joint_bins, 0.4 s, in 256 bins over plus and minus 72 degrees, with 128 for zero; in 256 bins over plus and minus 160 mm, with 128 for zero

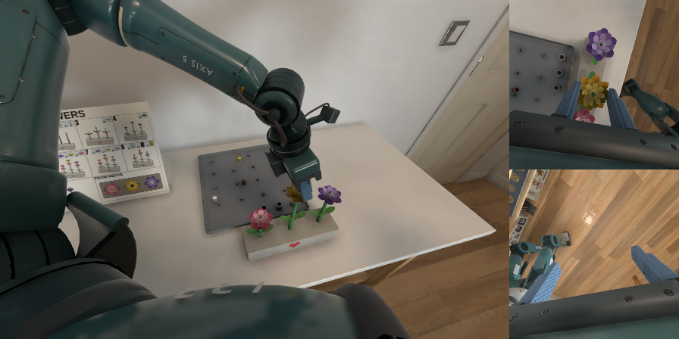R joints 121 1 82 108 59 87 70, 230 -542 1149, 0 0 -100, 0 -100 0, 110. L joints 128 33 -124 123 -77 49 32, 394 68 1040, 19 -25 -95, -75 -66 2, 41. Torso joints 426. Base. Head 26 44. Camera 103 36 1358, 65 31 -70, 44 -90 0

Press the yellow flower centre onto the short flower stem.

128 128 128 128 128 128 128 255 129 131 129 128 130 130 125 109 128 128 128 128 128 128
